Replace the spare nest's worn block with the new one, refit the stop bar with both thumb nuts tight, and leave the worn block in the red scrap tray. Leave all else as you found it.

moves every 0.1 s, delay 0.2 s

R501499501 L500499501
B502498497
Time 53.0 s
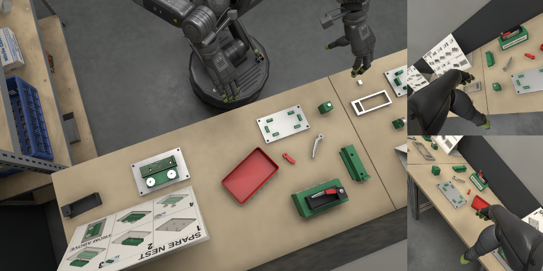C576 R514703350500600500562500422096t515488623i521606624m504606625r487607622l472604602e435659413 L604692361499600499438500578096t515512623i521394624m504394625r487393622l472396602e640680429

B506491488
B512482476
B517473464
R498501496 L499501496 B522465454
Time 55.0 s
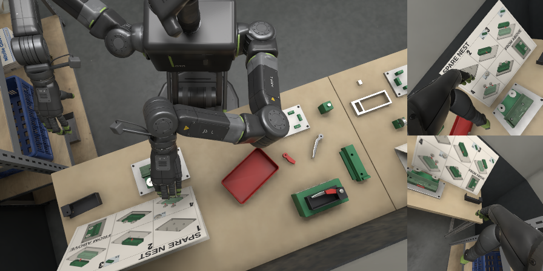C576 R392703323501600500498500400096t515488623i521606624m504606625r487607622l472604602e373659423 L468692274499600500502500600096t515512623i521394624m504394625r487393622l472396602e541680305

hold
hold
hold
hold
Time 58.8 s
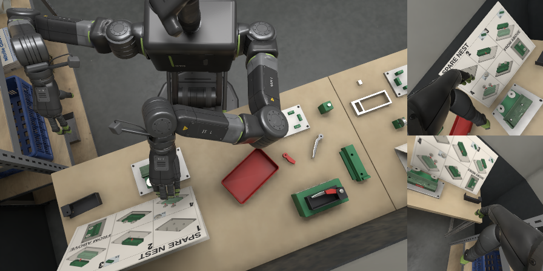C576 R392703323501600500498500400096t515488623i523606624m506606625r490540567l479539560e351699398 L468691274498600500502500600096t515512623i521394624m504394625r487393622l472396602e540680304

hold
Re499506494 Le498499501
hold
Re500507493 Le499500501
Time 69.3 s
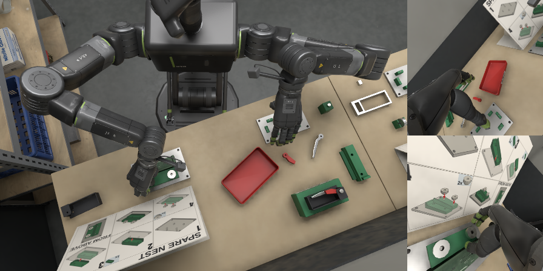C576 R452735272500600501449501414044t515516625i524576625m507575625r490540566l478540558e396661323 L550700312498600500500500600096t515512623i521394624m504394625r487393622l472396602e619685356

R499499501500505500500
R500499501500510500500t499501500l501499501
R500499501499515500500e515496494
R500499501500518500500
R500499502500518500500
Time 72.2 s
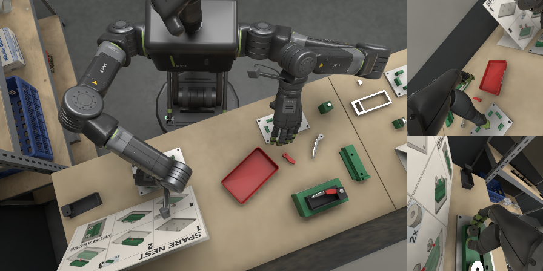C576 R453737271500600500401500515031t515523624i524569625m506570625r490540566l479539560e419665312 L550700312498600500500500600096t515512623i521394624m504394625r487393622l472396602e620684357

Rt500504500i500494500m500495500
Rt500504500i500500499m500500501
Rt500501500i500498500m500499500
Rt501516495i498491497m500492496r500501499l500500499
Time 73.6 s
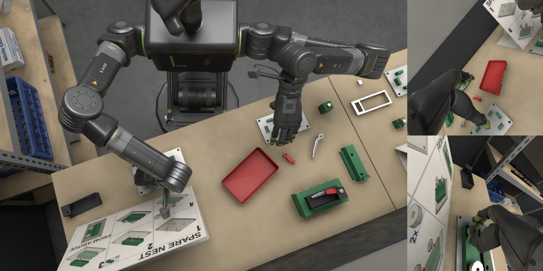C576 R453737271500600500401500515020t515530624i525564625m506565625r490540559l479540554e419665312 L550700312498600500500500600096t515512623i521394624m504394625r487393622l472396602e620684357

R499499501500492500500
R499498501500487500500
R499498501500483499500r499501499l500501499
R499499502500481499500
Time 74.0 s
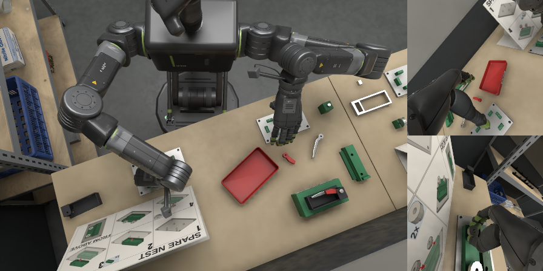C576 R453737271500600500400500507020t516530624i524564625m506565625r490541557l479541551e418664313 L550700312498600500500500600096t515512623i521394624m504394625r487393622l472396602e620684357

R499499502500481500500
R499499502500481500500
R499498501500481500500
R499498501500481500500e490494506
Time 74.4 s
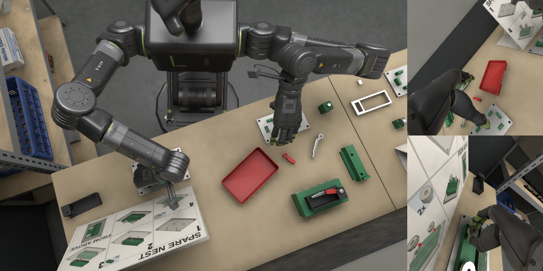C576 R453737271500600500401500485020t516530624i524564625m506565625r490542556l478542551e415663314 L550700312498600500500500600096t515512623i521394624m504394625r487393622l472396602e620684357

R499499501500481500500
R499499501500480500500
R499499502500480499500
R499499502500481499500
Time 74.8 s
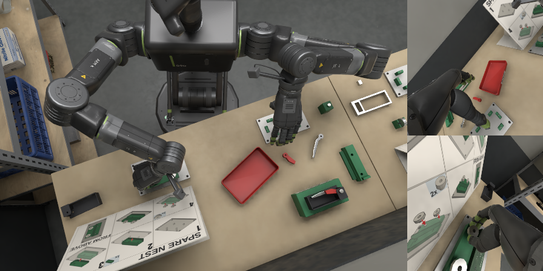C576 R453737271500600500409500459020t516530624i524564625m506565625r490542556l478542551e411661316 L550700312498600500500500600096t515512623i521394624m504394625r487393622l472396602e620684357

R499499502500481500500
R499499501500481500500e487498508
R499499501500481500500 Le500500500
R499499502500481499500
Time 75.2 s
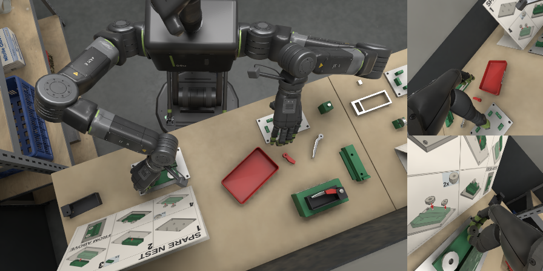C576 R453737272500600500424500435019t516530624i524564625m506565625r490542556l478542551e404661319 L550700312498600500500500600096t515512623i521394624m504394625r487393622l472396602e620684357

R499499502500482499500
R499499501500485500500
R499498501500488500500t502537482r500501500
hold
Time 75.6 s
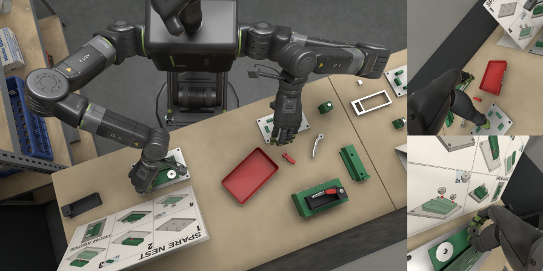C576 R453737272500600500443501418019t516530624i524564625m506565625r490542556l478542551e398660322 L550700312498600500500500600096t515512623i521394624m504394625r487393622l472396602e620684357

hold
hold
Rt501520493i498489497m500489496
Rt501500500i500500501m500499500
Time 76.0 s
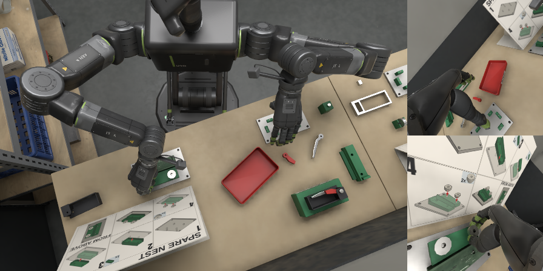C576 R453737272500600501452501412019t515530624i524564625m506565625r490543556l478542551e396661323 L550700312498600500500500600096t515512623i521394624m504394625r487393622l472396602e620684357

Rt500499500i500501500m500501500
Rt500499500i500501500m500501500
Rt500499499i500502499m500502499
Rt500498499i500502499m500502499
Rt500493500i499507500m500507500r500498503l500499503
Rt500494501i499505500m500505500r500497504
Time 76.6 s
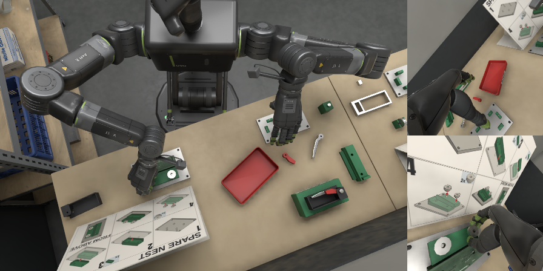C576 R453737272500600501452501412026t516527624i525567626m506568625r490543556l478542551e396661323 L550700312498600500500500600096t515512623i521394624m504394625r487393622l472396602e620684357

Rt500497501m500502500r500498506l501498506
Rm500499500l501499503
Rt499500500
R499498500r500500502l500500502
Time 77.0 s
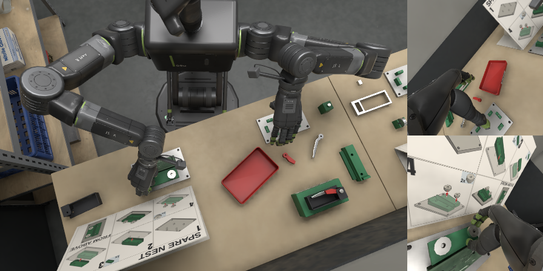C576 R453737272500600501452501412036t516522624i524572625m506573625r490540561l478540556e396661323 L550700312498600500500500600096t515512623i521394624m504394625r487393622l472396602e620684357

Rr500500502l500500503
R499498500r500500502l500500502
Rr500500502l500500502
R499498500
hold
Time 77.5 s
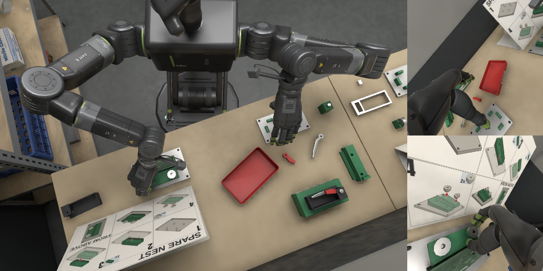C576 R453736272500600501452501412036t515522624i524572625m506572625r490540565l478539559e395661323 L550700312498600500500500600096t515512623i521394624m504394625r487393622l472396602e620684357

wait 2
Rt500505500i500495500m500495500
hold
Rt500505500i500495500m500495500
Rt500504500i500495500m500495500
Rt500499500i500495500m500495500
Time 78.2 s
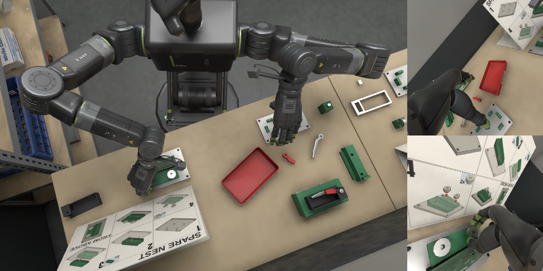C576 R453736272500600501452501412027t515526624i524568625m506567625r490540566l478539560e395661323 L550700312498600500500500600096t515512623i521394624m504394625r487393622l472396602e620684357

Ri500495500m500499500
Rt500503500i500499500m500499500
Rt501511498i499498499m500497499r500500499l501500499
Rt501516496i499495498m500494497r500500497l501500497
Rt501513496
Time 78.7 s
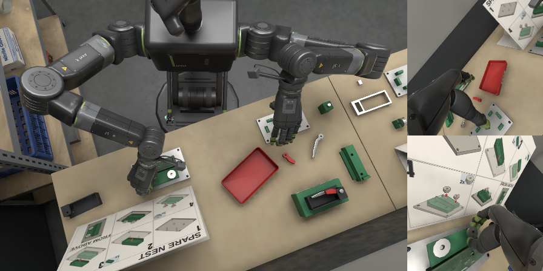C576 R453736272500600501452501412024t515526625i524564626m506565626r490540566l478539560e395661323 L550700312498600500500500600096t515512623i521394624m504394625r487393622l472396602e620684357

Ri499493498m499493497r500500497l501500497
R499499501500498500500t501512497r500500497
R499499501500492500500m500493498l500500498
R499499501500484500500r500500497l500500498
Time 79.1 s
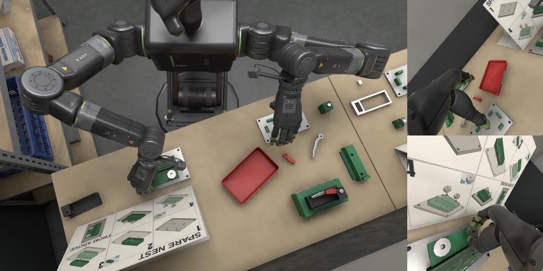C576 R453736272500600501452501412022t515527624i524563625m506565625r490540562l479539556e395661323 L550700312498600500500500600096t515512623i521394624m504394625r487393622l472396602e620684357

R499499501500475499500
R499499501500469499500t500513497r500501497l500501498
R499499502499467500500e473510516
R499499502499466500500
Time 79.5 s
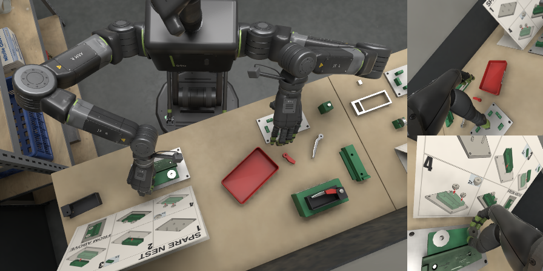C576 R453736272500600501477501403022t516527624i524563625m507564625r490540559l479539554e390663326 L550700312498600500500500600096t515512623i521394624m504394625r487393622l472396602e620684357

R499499501500466500500t499515496r500501499l500501498
R499498501500466499500t500516496i499492498m499492497r500501499e479511513
R499498501500466499500t500518495m499491497r500501499
R499499501500465499500r500501499
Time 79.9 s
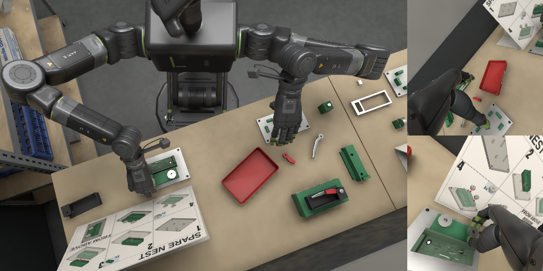C576 R452736272500600501524501403021t516527624i524563625m507564625r490541557l478541552e380668332 L550700312498600500500500600096t515512623i521394624m504394625r487393622l472396602e619685356

R500499501500466499500i499491497l500501500
R500499500500466500500r499501499
R500499500500465500500
R499499501500465500500
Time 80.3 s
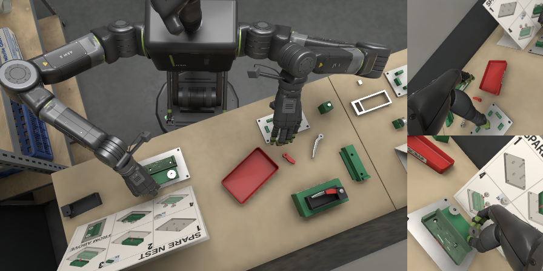C576 R452736272500600501566501425021t516528624i524563625m506564625r490542556l478542551e374673334 L550700312498600500500500600096t515512623i521394624m504394625r487393622l472396602e620684357

R499499501500465499500
R499499501500466499500e506518487
R499499501500465500500
R500499501499465500500
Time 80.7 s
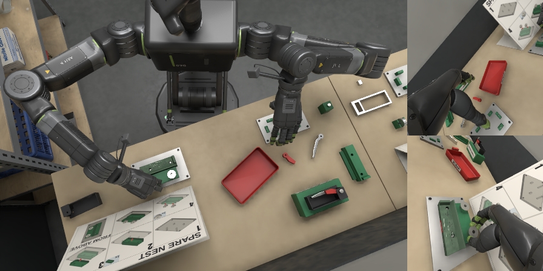C576 R451736272500600501593500464021t516528624i525563625m506564625r489543556l478542551e373682332 L550700312498600500500500600096t515512623i521394624m504394625r487393622l472396602e620684357

R500499501500465500500e518510481
R500499501500465500500t499517495
R500499501500465501500
R499499501500465500500
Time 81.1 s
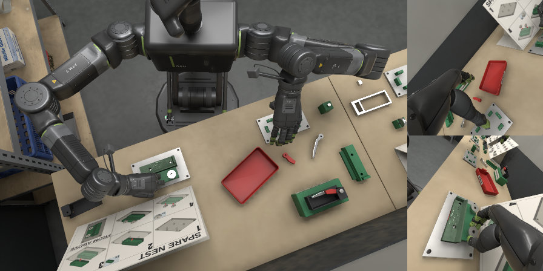C576 R451736272500600500599500511021t516528624i525563625m506564625r489543556l478542551e378687325 L550699312498600500501500600096t515512623i521394624m504394625r487393622l472396602e619684356

R499499501500465500500e528502480
R499499501500466501500
R500499501500471501500
R500499501500478501500
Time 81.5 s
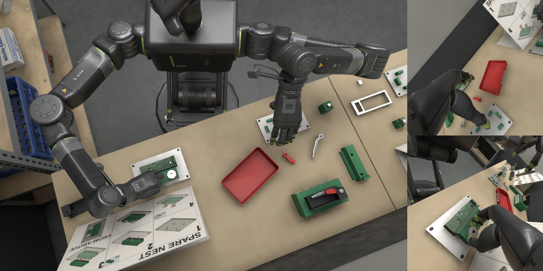C576 R451736271501600500583499556021t515528624i525563625m506564626r489543556l478542551e387690317 L550700312498600500500500600096t515512623i521394624m504394625r487393622l472396602e620684357

R500498501500487501500
hold
hold
Rt499513496i498494498m500493497
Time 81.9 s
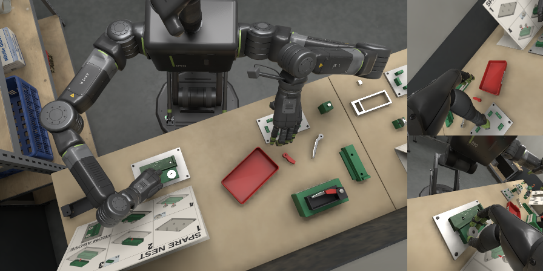C576 R451736271501600500565499576021t515528624i525563625m506564626r489543556l478542551e395690313 L550700312498600500500500600096t515512623i521394624m504394625r487393622l472396602e620684357

Rt499504499i499498499m500498499
Rt500499500i500501500m500501500
Rt500499500i501501500m500501500
Rt500499500i500502500m500502500
Rt500498500i500502500m500502500
Rt500495500i500506500m500506500r500499501l500499501
Rt500492500i500509500m500509500r500499502l500500503
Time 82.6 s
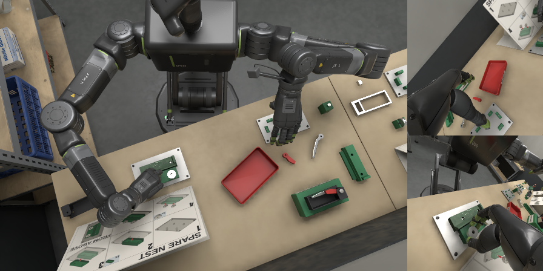C576 R451736271500600500565500576026t516525625i524565625m506566626r489543556l478542551e396690312 L550700312498600500500500600096t515512623i521394624m504394625r487393622l472396602e620684357

Rt500494500r500498506l500499504
Rt499497500r500499504l501498506
Ri499503501m500501500l501498503
Rr501499503l500500502
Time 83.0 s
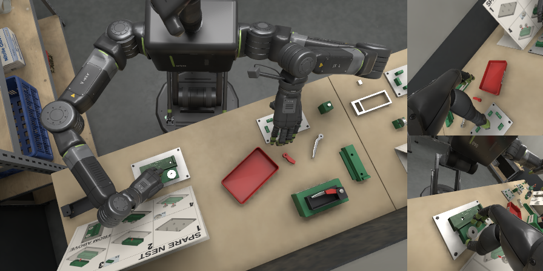C576 R451736271500600500565500576040t516519625i524573625m506575626r490541559l478542554e396690312 L550700312498600500500500600096t515512623i521394624m504394625r487393622l472396602e620684357

R500499501500501500500t500501500l500500502
R500498501500508500500i500502500r500499503
R499496501500517500500r500500503l501499502e486496508
R498496501500533500500r500501502
